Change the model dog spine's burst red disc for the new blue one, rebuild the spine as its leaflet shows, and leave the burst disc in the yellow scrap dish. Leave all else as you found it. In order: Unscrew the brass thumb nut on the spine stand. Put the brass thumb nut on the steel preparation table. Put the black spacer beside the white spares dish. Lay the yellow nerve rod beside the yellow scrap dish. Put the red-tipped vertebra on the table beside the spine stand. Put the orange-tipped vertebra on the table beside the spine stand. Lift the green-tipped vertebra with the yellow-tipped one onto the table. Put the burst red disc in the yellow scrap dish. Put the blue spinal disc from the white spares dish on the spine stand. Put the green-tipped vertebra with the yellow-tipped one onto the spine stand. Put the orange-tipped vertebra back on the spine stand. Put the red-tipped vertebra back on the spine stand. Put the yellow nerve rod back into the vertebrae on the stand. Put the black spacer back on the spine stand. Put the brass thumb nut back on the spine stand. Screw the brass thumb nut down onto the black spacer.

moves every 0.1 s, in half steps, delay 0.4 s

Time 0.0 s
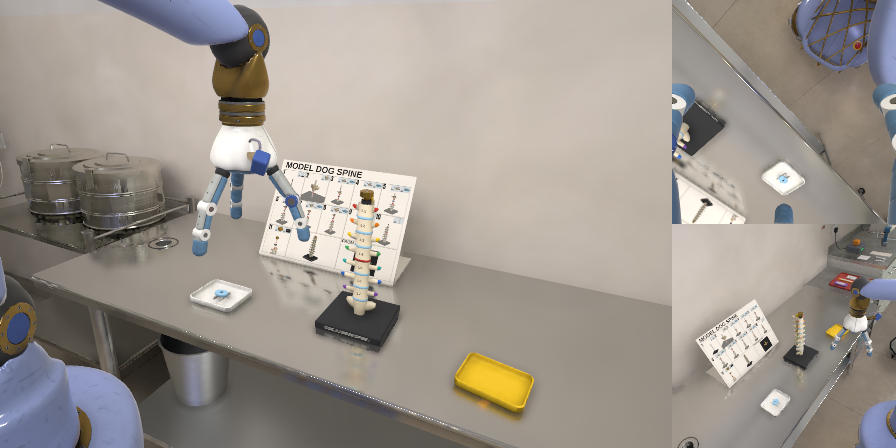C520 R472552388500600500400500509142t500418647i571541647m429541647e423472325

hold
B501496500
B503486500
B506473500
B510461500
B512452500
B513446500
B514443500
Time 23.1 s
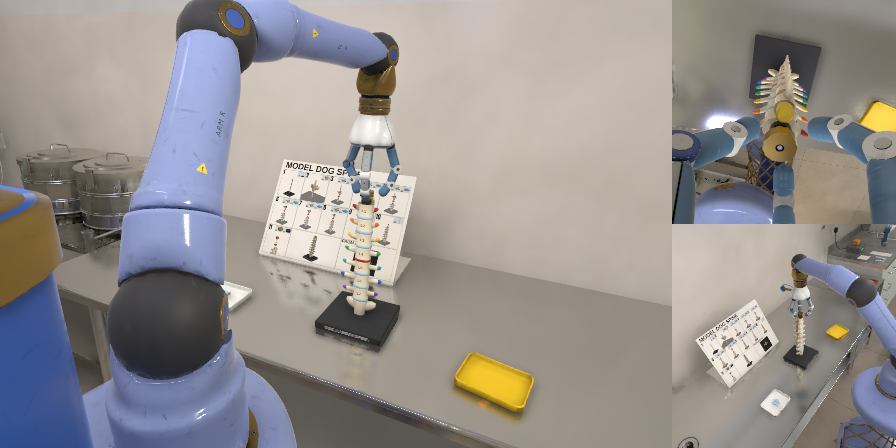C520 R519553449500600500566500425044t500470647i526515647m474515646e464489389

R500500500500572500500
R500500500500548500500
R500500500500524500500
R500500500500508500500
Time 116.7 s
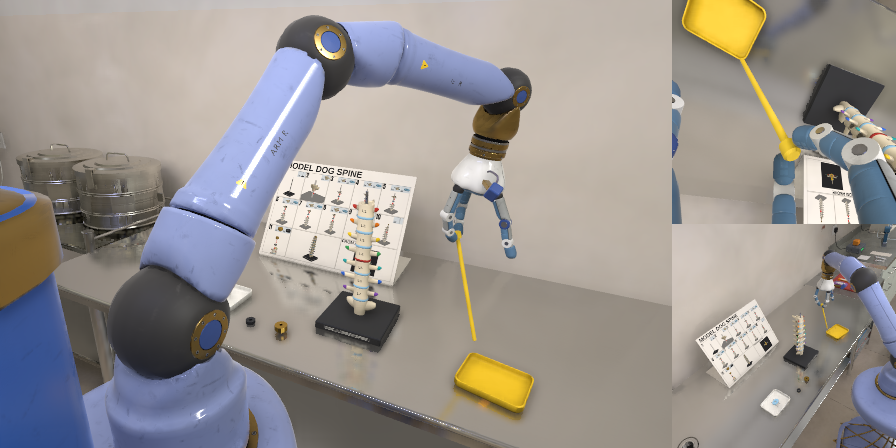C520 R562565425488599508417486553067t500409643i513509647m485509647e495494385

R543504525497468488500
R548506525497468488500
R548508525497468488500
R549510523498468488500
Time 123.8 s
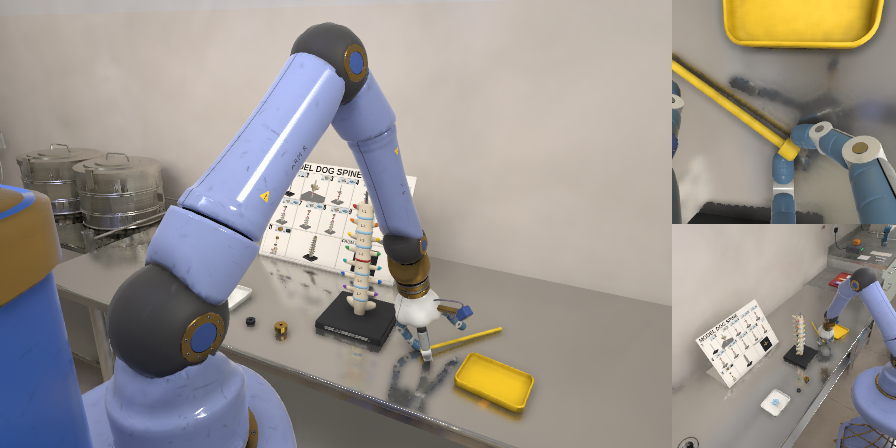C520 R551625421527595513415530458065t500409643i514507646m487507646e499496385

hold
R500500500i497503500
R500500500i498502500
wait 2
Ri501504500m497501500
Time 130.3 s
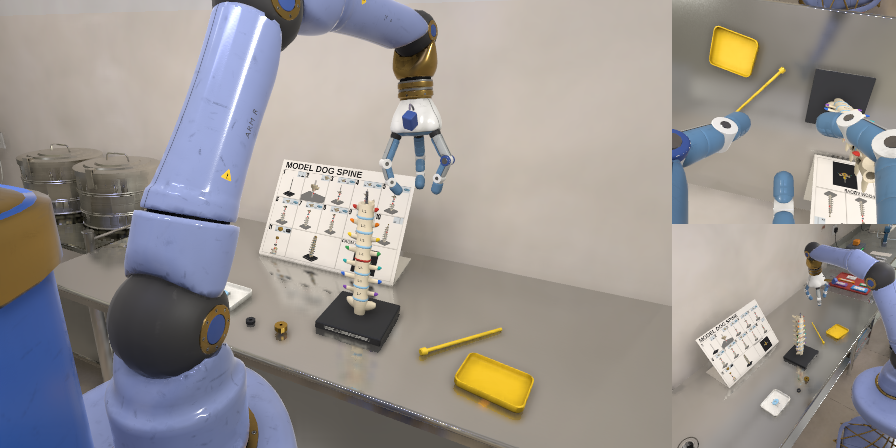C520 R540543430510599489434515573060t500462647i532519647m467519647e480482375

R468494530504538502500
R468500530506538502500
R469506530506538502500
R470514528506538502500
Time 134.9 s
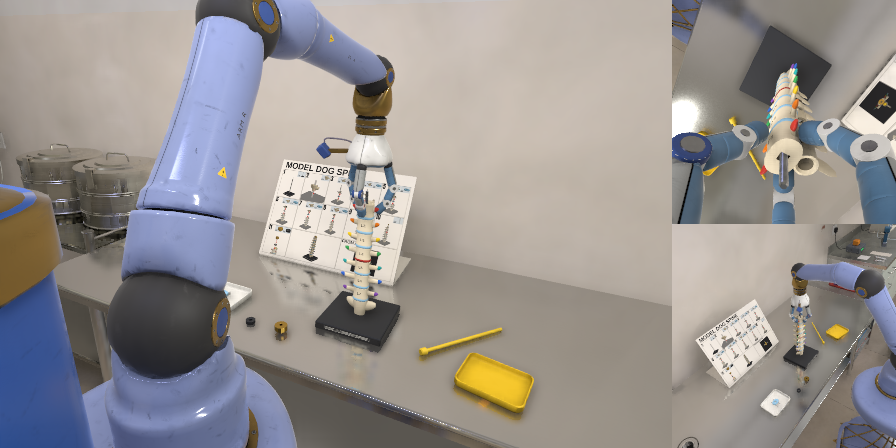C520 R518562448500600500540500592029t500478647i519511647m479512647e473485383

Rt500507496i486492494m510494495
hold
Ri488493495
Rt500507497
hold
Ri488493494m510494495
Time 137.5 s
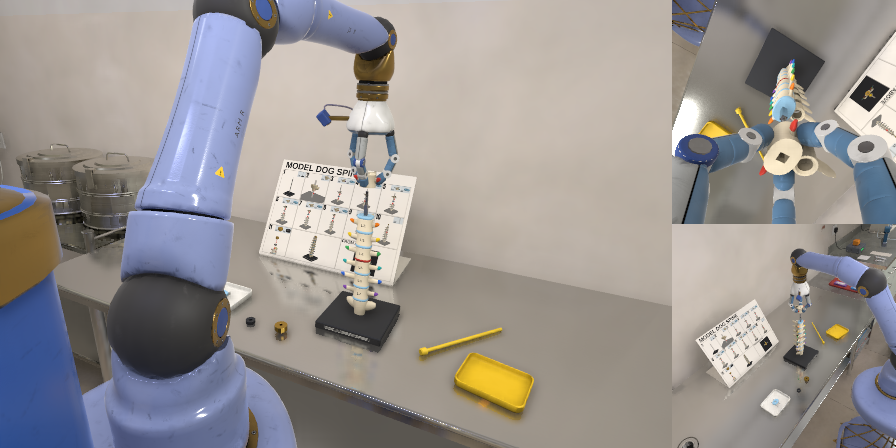C520 R518546448500600500540499592024t500482646i517510647m481511646e473484382

R500498496
R500498489
R502498486
R501498483
R500498480
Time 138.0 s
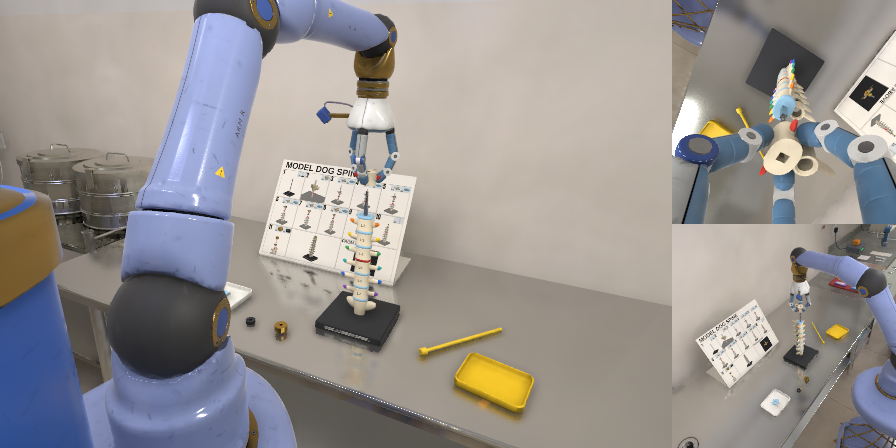C520 R518545448500600500540500592024t500482646i517510647m481511646e473485382

R498498475
R500500470
R500500465
R499502462
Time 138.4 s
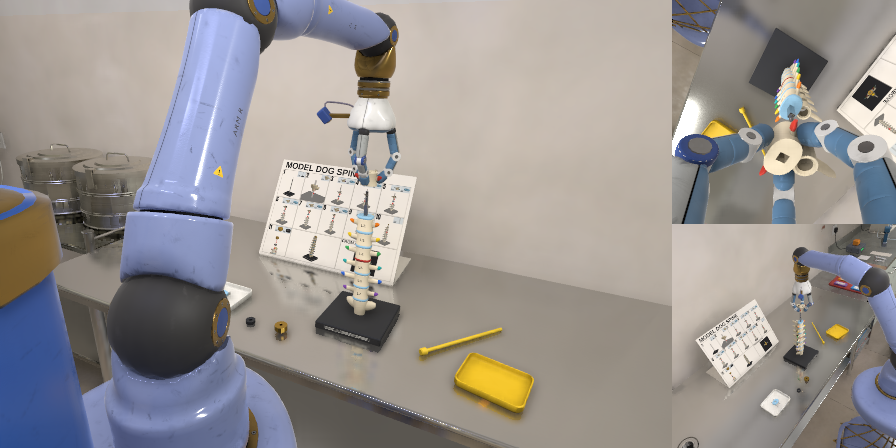C520 R519545446500600500540499592024t500482646i517510647m481511646e472483379

R498502460
R500508459
R501512457
R502518461
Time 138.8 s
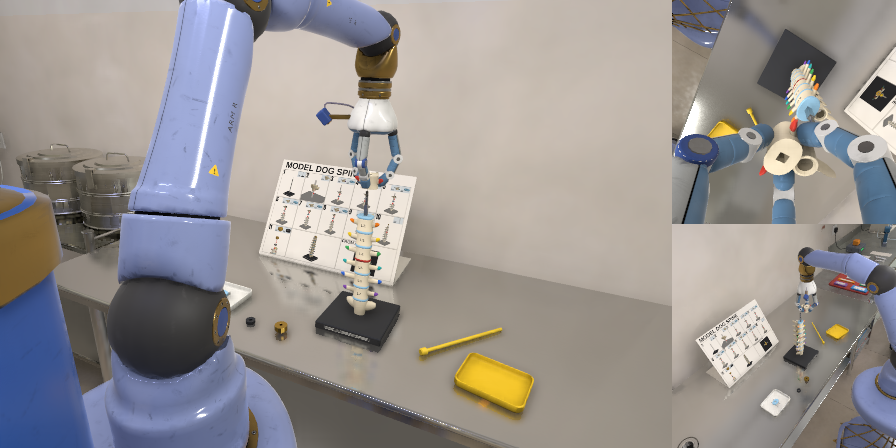C520 R518545438500600501540499592024t500482646i517510647m481511646e471479372

R500522465
R499528467
R498532469
R499536471
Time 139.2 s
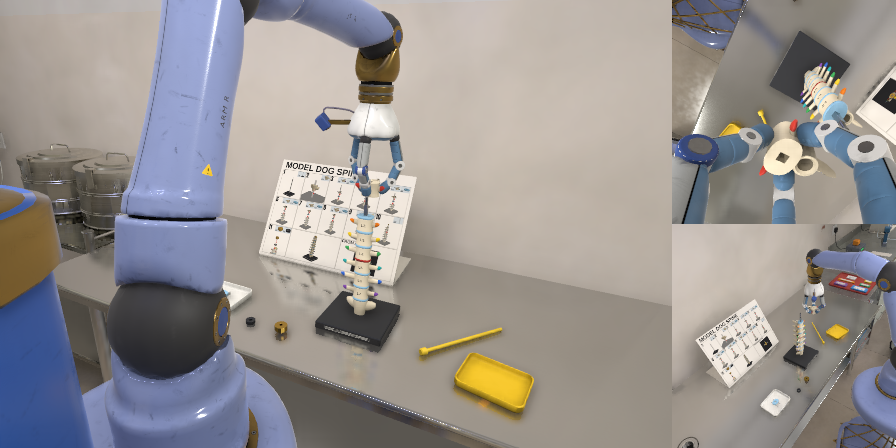C520 R519547430500600501540499592024t500482646i517510647m481511646e470476365

R500542474
R501546477
R501550477
R501554477
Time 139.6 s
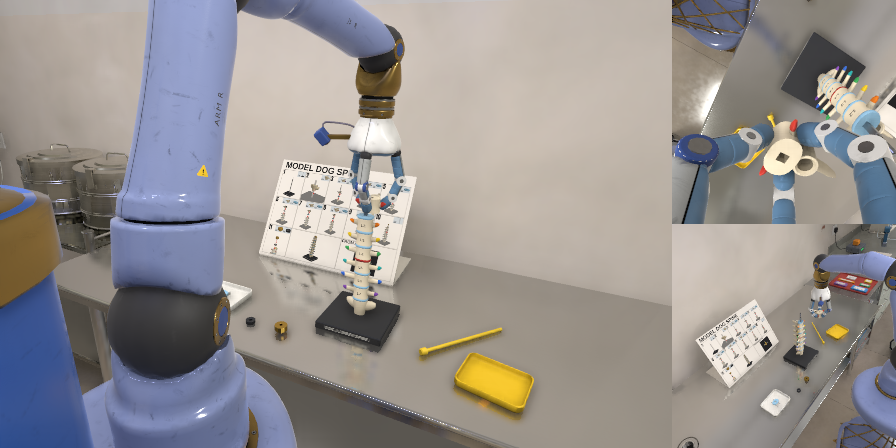C520 R518553424500600501540499592024t500482646i517510647m481511646e470475361

R500558480
R500562485
R498564488
R500566491
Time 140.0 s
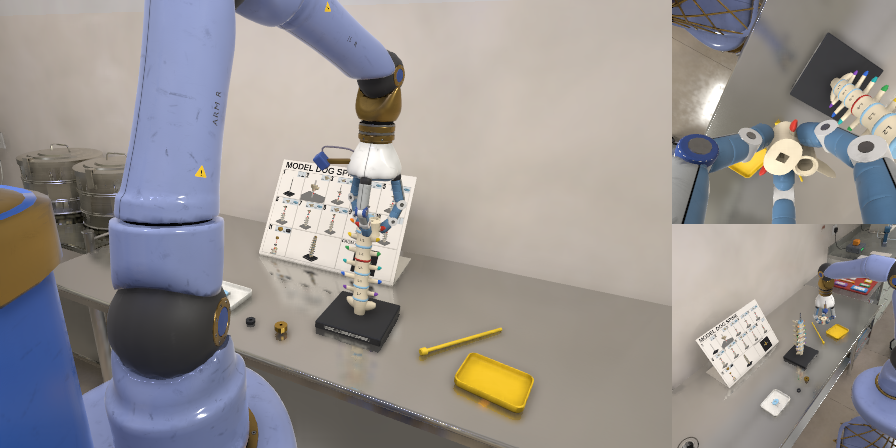C520 R519562419500600500540500592024t500482646i517510647m481511646e470475359

R500568491
R502568490
R500568491
R497568492
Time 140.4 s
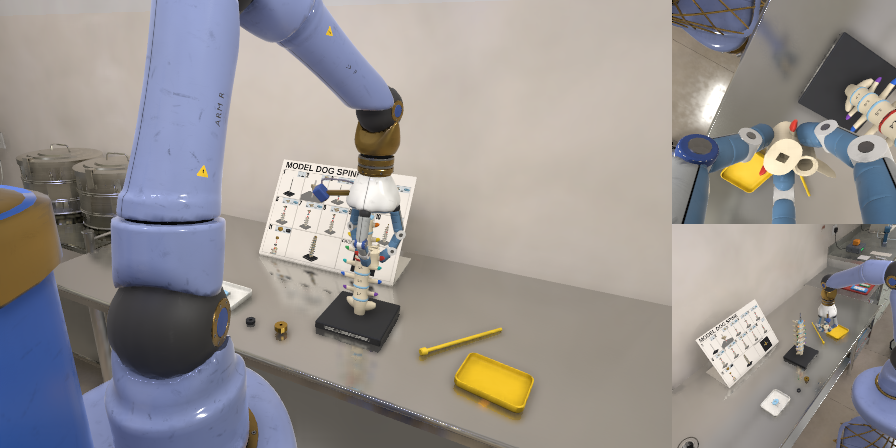C520 R519575415500600500540500592023t500482646i517510647m481511646e471475362

R496568494e508520541
R497564497
R499562497
R501560498
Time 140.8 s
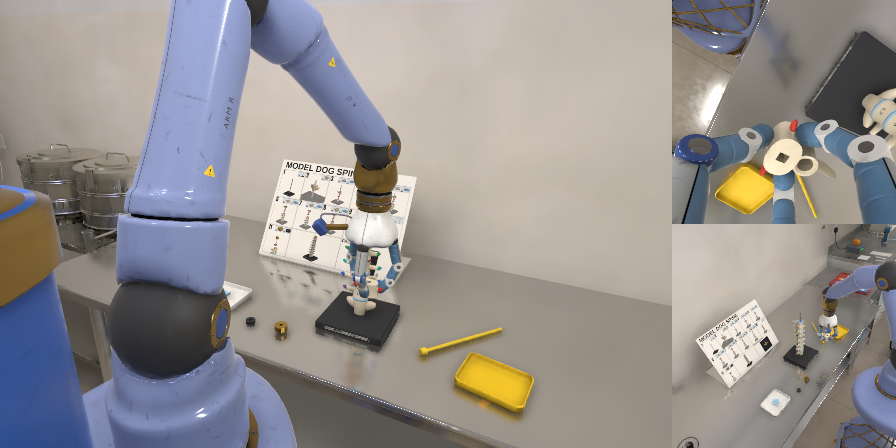C520 R519590414500600500540500592023t500482646i517510647m481511646e473478369

R501556498
R500552500
R500546500
R500538500
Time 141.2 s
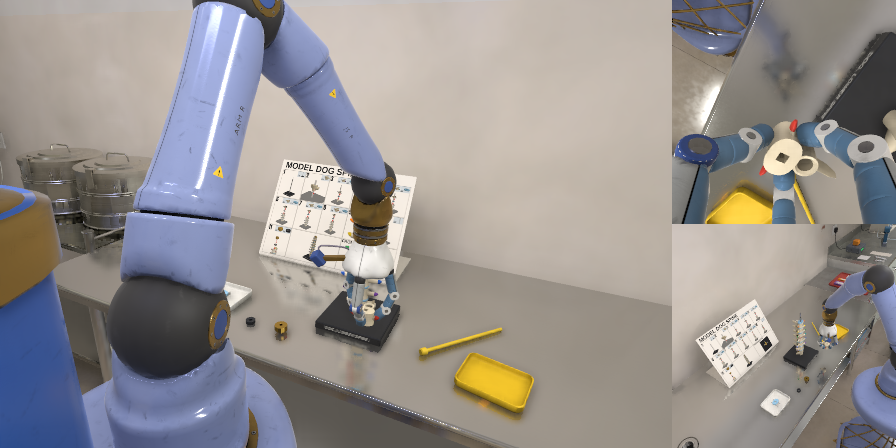C520 R518604413500600500540500592023t500482646i517510647m481511646e475482377

R502532501
R502524501
R501520498
R498514499
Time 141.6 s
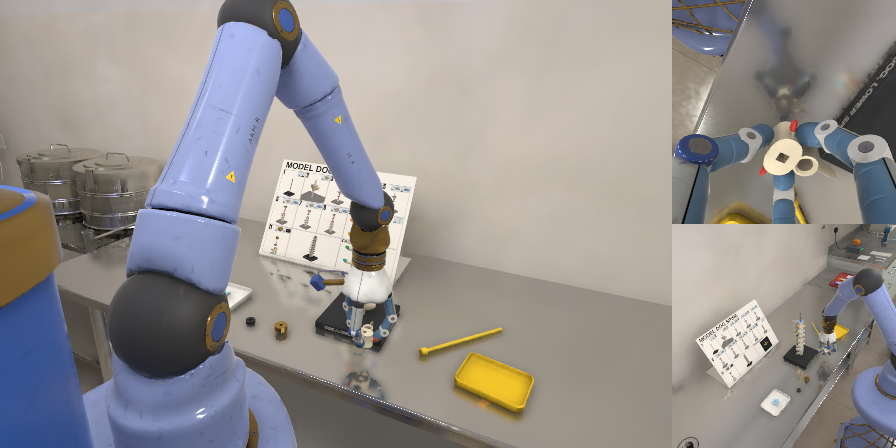C520 R518615413500600500540500592023t500482646i517510647m481511646e479487384

R500512500
hold
R501504498
R500504500
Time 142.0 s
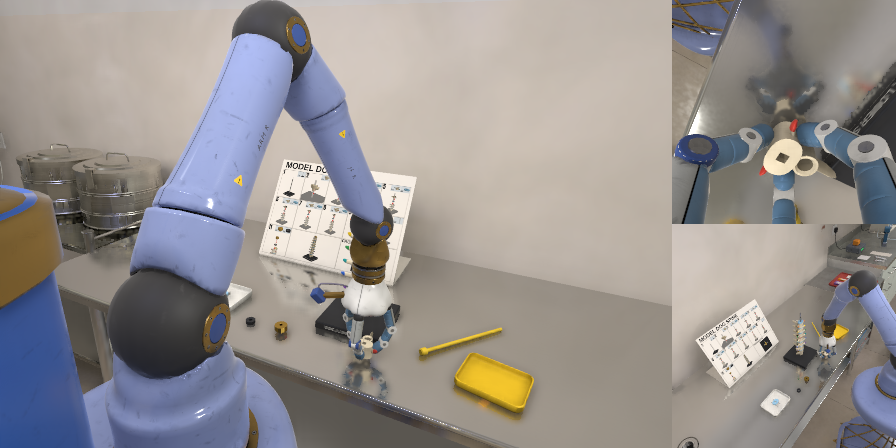C520 R519621413500600500540500592023t500482646i517510647m481511646e482490387

R500506500
R500506500
R500504500
hold
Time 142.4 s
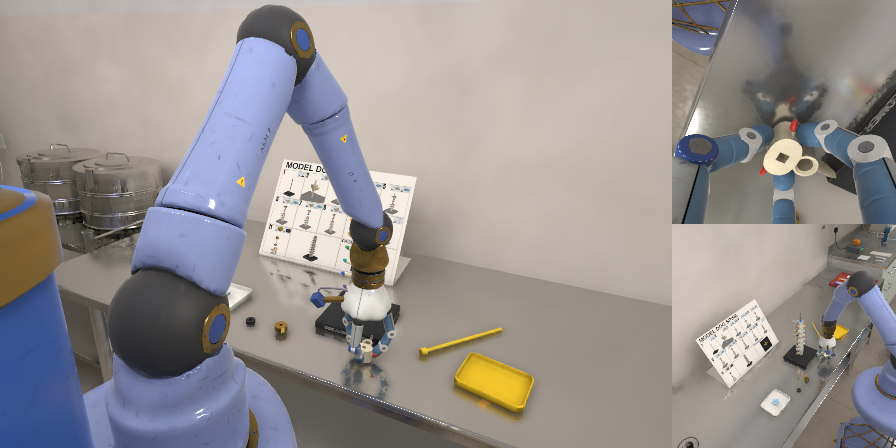C520 R519623412500600500540500592023t500482646i517510647m481511646e483491388

hold
R500500500
Rt500510495i486491493
hold
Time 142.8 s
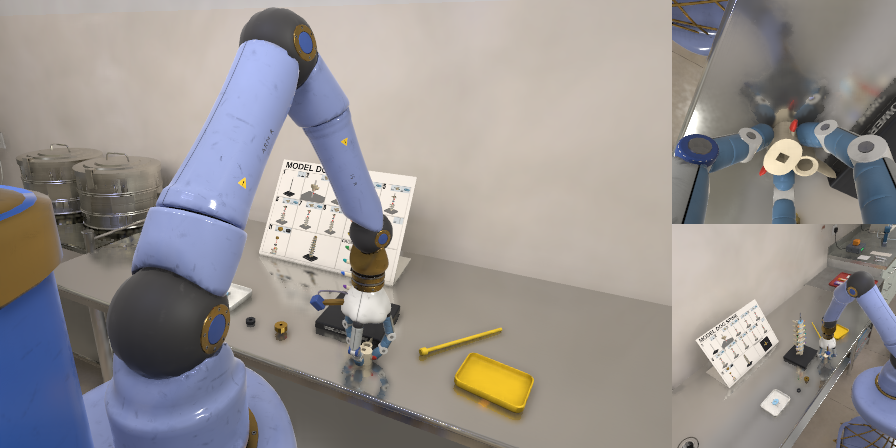C520 R519624412500600500540500592023t500482646i517510647m481511646e484492389

R500500500
R500502500
hold
hold
hold
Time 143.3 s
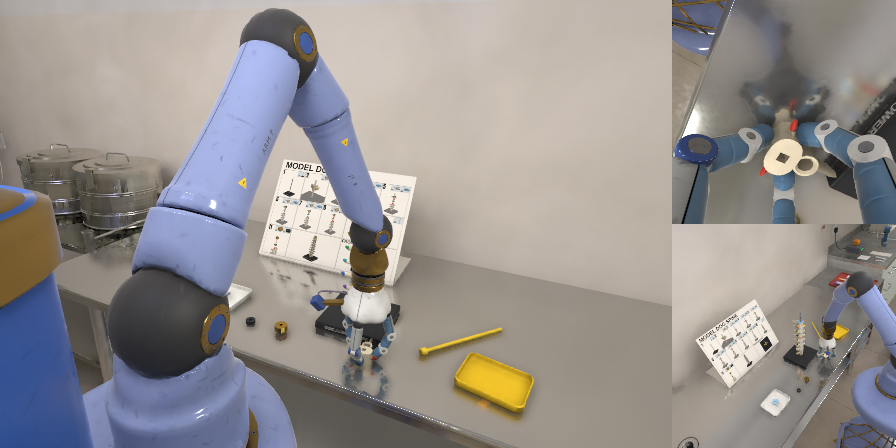C520 R519624413500600500540500592023t500482646i517510647m481511646e484492389

Rt500505498i493495497m507496497
Rt500499500i499500500m501500500
Ri501500500m499500500
Rt500499500i501501500m499501500
Rt500498500i502501500m498501500
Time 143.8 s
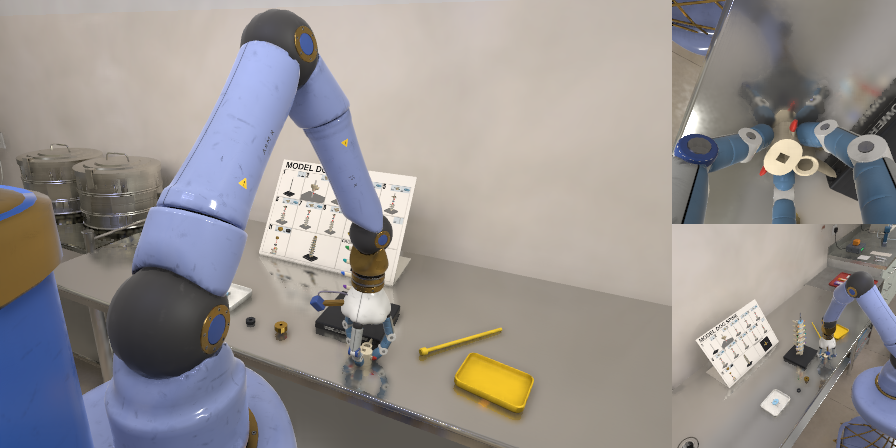C520 R519625413500600500540500592024t500482646i517510647m481511646e484492389

Rt500498500i502501500m498501500
Rt500491500i508505500m493504500
Rt500486500i512507499m488507500
Rt500488500m491505500
Rt500493500m496503500
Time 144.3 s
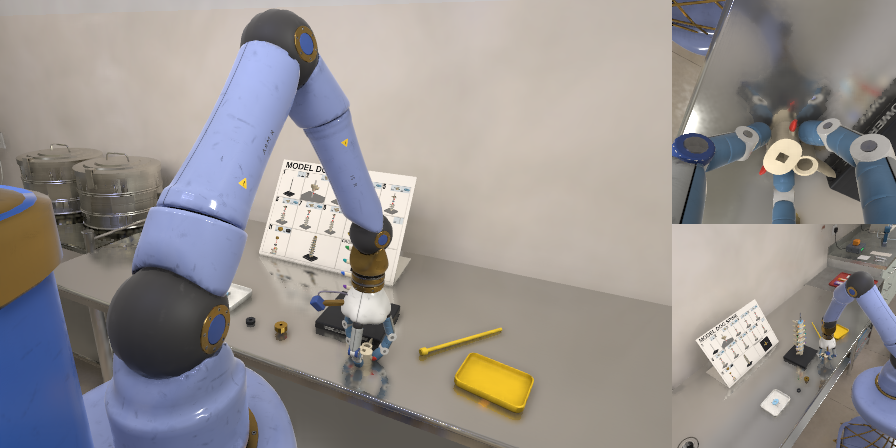C520 R519625413500600500540500592030t500479646i520511647m479512647e484492389

hold
hold
hold
hold
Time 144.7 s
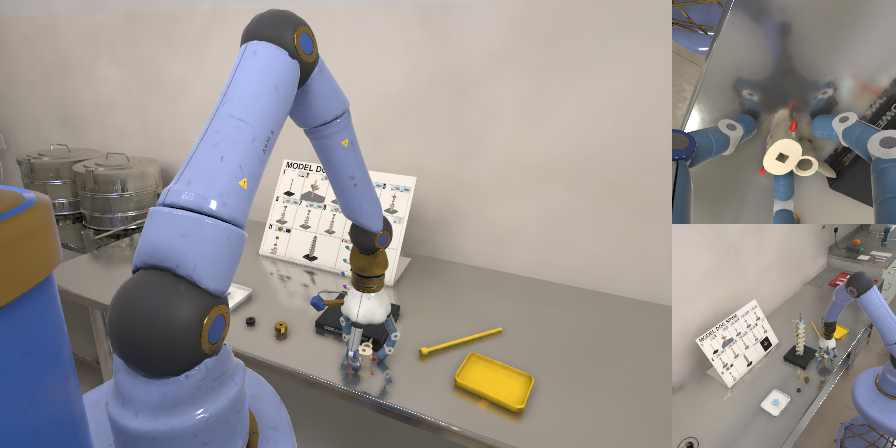C520 R519625413500600500540500592054t500466647i530517646m469518647e484492389

R500492500
R500486500
R501478498
R501470498
R501458498
R500450500
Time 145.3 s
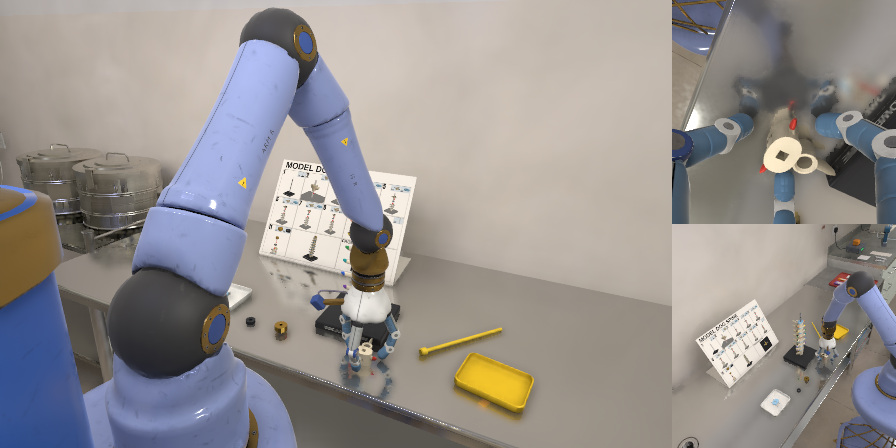C520 R519624413500600500540500592056t500464647i531518646m469518647e484492389

R498442499
R498436499
R501426498
R500420500
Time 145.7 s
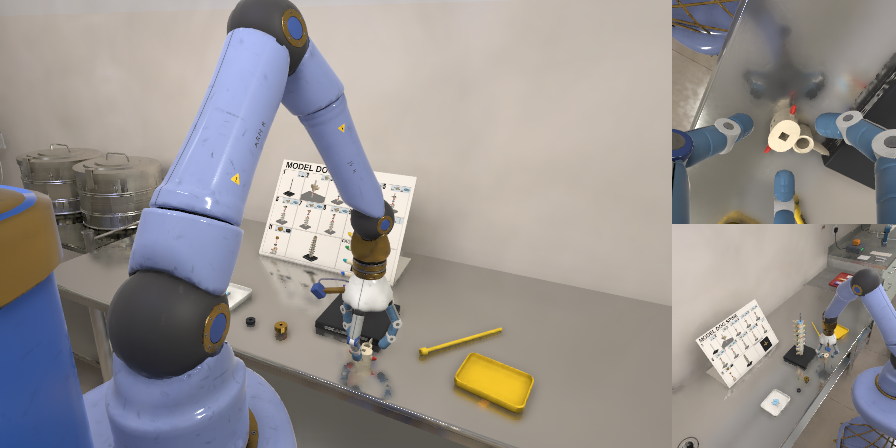C520 R519617412500600501540499592056t500464647i531518646m469518647e481488385

R499414502
R500414504
R502414505
R502414505
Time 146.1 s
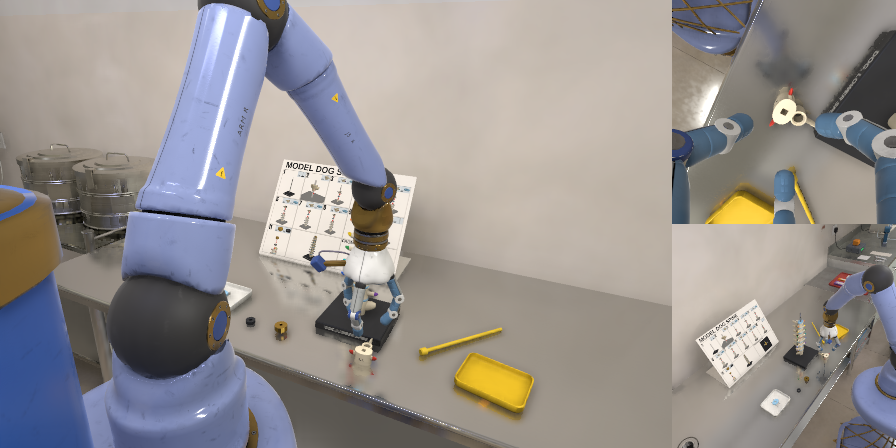C520 R519602412501600501540499592056t500464647i532518646m469518647e476482377

R499414506
R499414508
R499414513
R497414516
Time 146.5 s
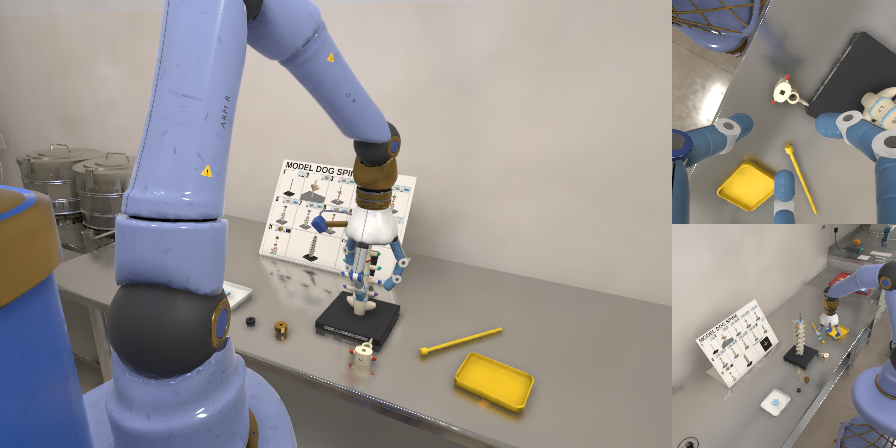C520 R519582413501600501540499592056t500464647i532518646m469518647e471476363

R498414521499500502500
R500416524
R501420533
R501424542
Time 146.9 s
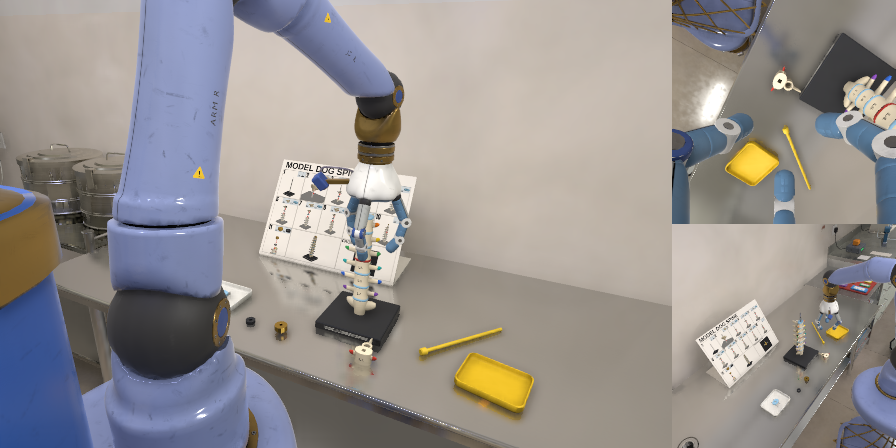C520 R519566415501600501540499592056t500464647i532518646m469518647e470474357

R499432552
R500442561
R499460572e503522569
R499482578
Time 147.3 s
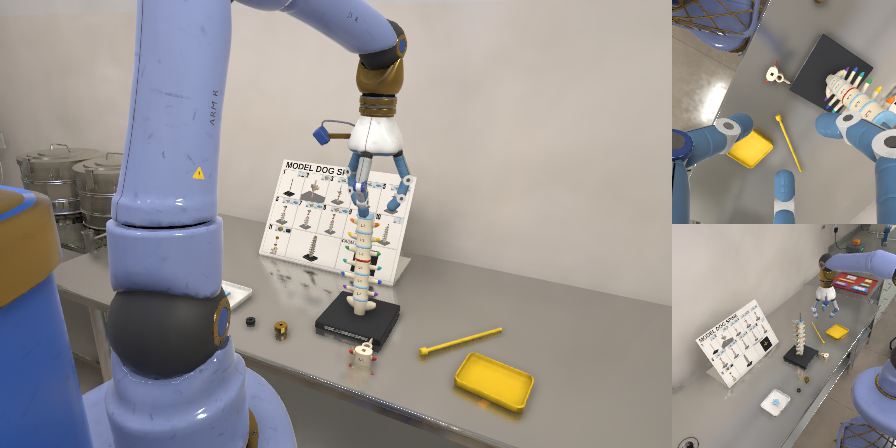C520 R518549420500600501540499592056t500464647i532518646m469518647e470474356

R500510576
R502534566
R502552551
R502562536
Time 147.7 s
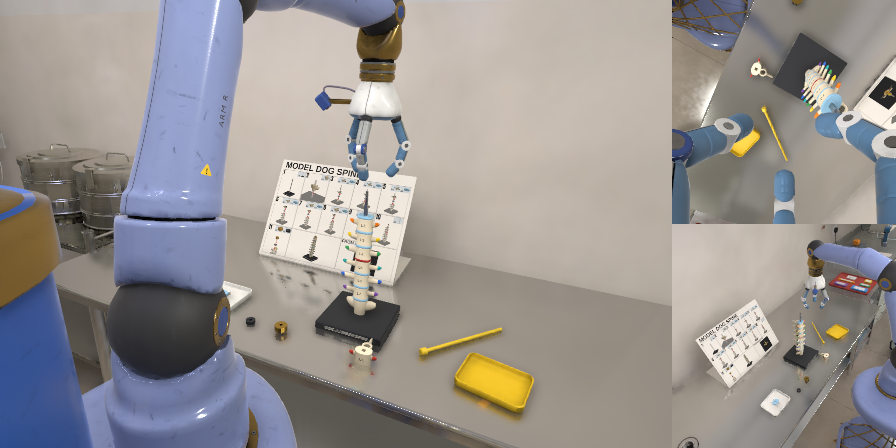C520 R518538433500600500540500592056t500464647i532518646m469518647e470477366

R503560519
R502558510
R501554507
R498552504
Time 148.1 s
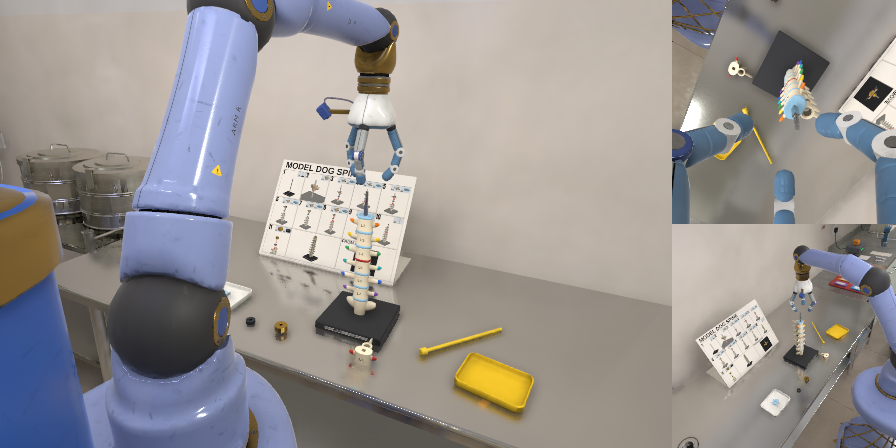C520 R518547446500600500540500592056t500464647i532518646m469518647e472484381

R499546502
R500540500
R502534501
R503530499
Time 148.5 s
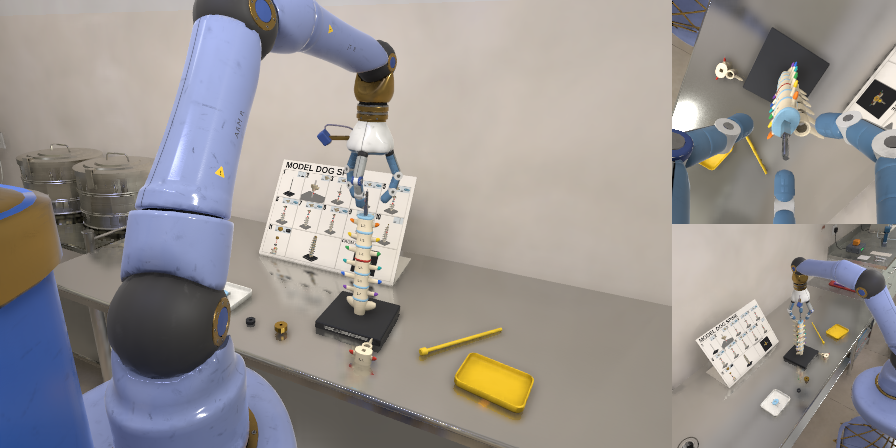C520 R519557448500600500540500592056t500464647i532518646m469518647e472485383

R501524498
R501518498
R500514500
R500510500
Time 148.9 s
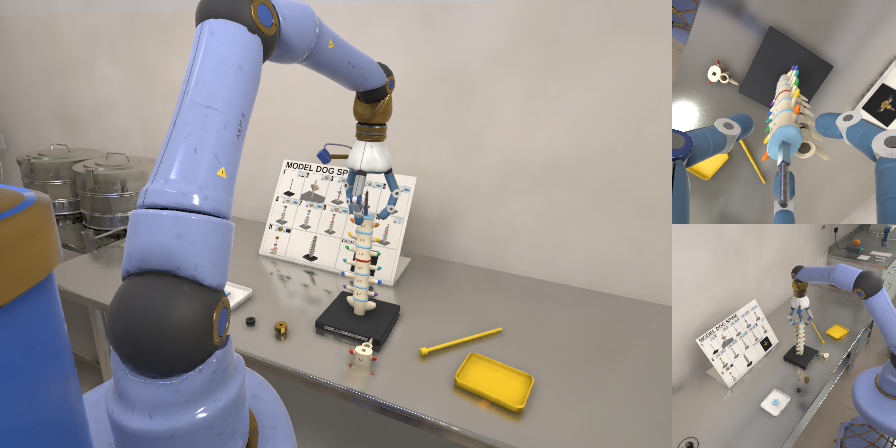C520 R519566448500600500540500592056t500464647i532518646m469518647e472486384

R498506499
hold
R500500500
hold
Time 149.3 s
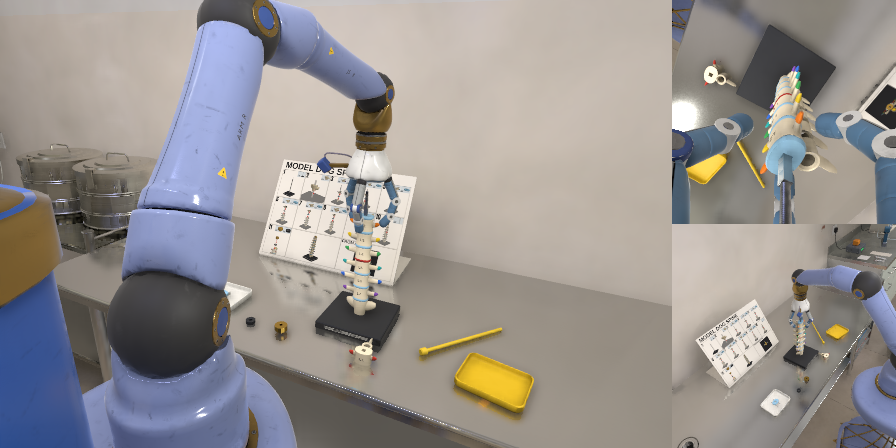C520 R519569448500600500540500592056t500464647i532518646m469518647e472487385

hold
R499500502
R498500504
hold
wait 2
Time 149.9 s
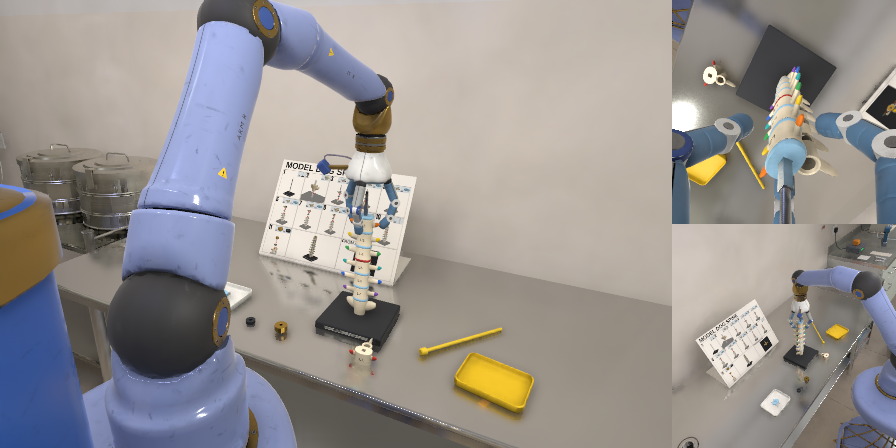C520 R519570448500600500540500592056t500464647i532518646m469518647e472487385

Rt500505500i496498500m504497500
hold
Rt500505500i496498500m504497500
Rt500505500i496498500m504497500
R500500500t500505500i496498500m504497500
Rt500505500i496498500m504498500
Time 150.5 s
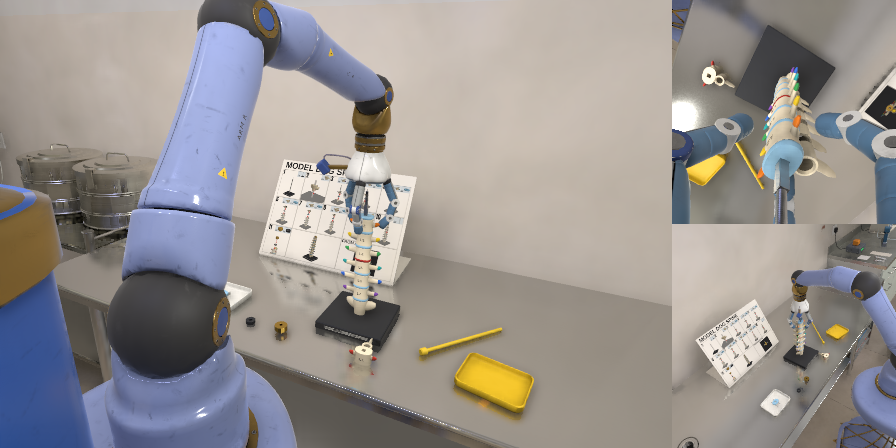C520 R518570448500600500540500592054t500465647i531518646m470518647e472487385

Rt500505500i496498500m505498500
Rt500505500i496498500m505498500
Rt500505500i496498500m504497500
Rt500505500i496498500m504497500
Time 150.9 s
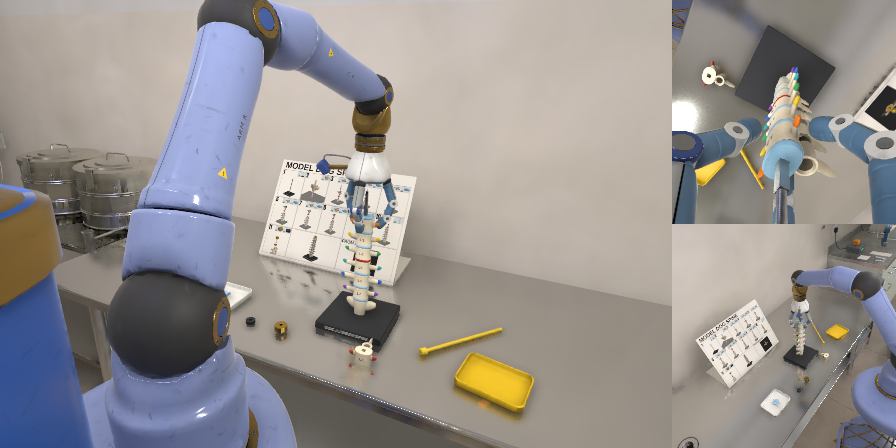C520 R518570448500600500540500592041t500472647i526515646m475514647e472487385

Rt500505500i496498500m505497500
Rt500500499i496497500m500500499
Rt500499499i496497500m500500499
Rt500505498i496497498m507496497
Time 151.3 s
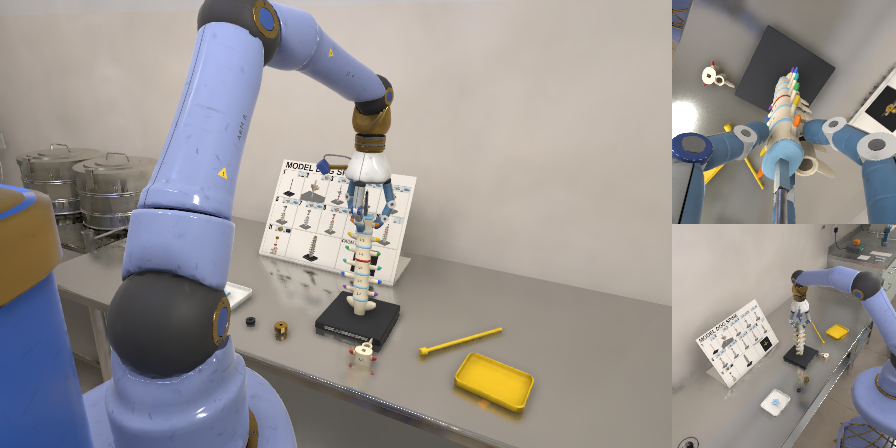C520 R518570448500600500540500592030t500479647i521513646m480512647e472487385

Rt500510497i493496496m512493495
Rt500510497i492496496m512493495
Ri492495496
R500498500
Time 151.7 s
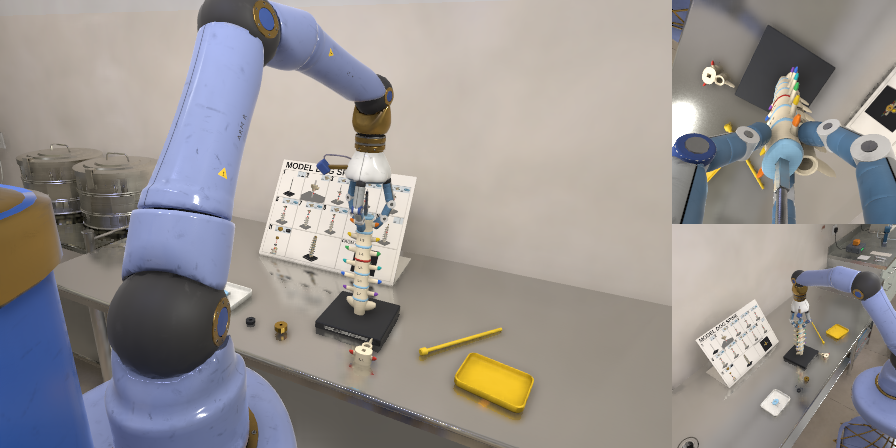C520 R518570448500600500540500592027t500480646i518511647m480511647e472487385

R500494500m511492495
R500490500
R500486500
R500482500
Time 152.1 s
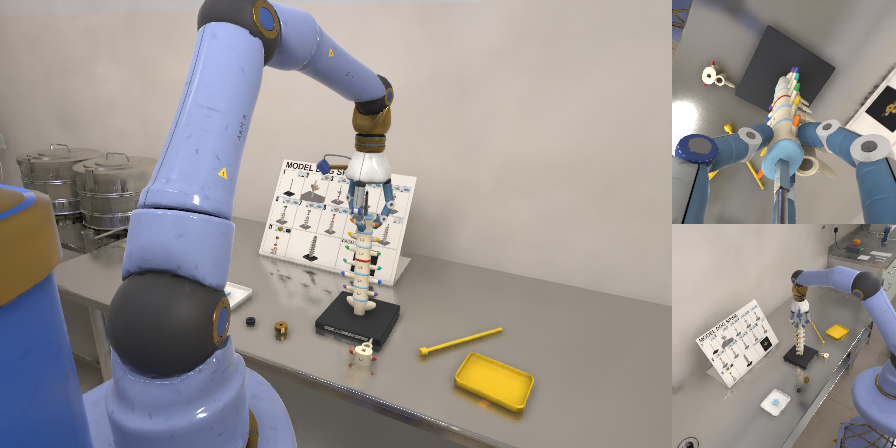C520 R518570448500600500540500592024t500482647i518511646m482511647e472487385

R500476500
R500474500
R500472500
R500472500
